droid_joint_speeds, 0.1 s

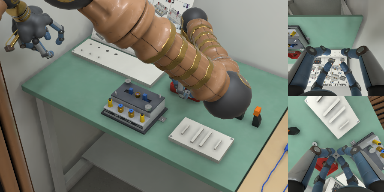R joints 47 46 -98 92 45 -86 -52, 612 -143 114, 0 0 -100, -22 98 0, 18, tips 0 -19 178, 19 0 177, 0 19 178, -19 0 178. L joints 9 -37 3 144 3 -79 -48, 380 303 221, 46 7 -88, -72 61 -33, 50, tips 0 35 179, 35 0 179, 0 -35 179, -34 0 179. Torso joints 646. Base. Camera -348 -800 1102, 56 50 -66, 67 -74 0

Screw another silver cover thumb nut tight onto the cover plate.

[-0.13, 0.10, -0.10, 0.02, 0.06, 0.03, -0.42, 0.98, 0.000, 0.000, 0.000, 0.000, 0.000, 0.000, 0.000, 0.000, 0.000, 0.000, 0.000, 0.000, 0.00, 0.00, 0.00, 0.00, 0.00, 0.00, 0.00, 0.75, 0.000, 0.000, 0.000, 0.000, 0.000, 0.000, 0.000, 0.000, 0.000, 0.000, 0.000, 0.000, -0.001, 0.000, 0.000, 0.00]
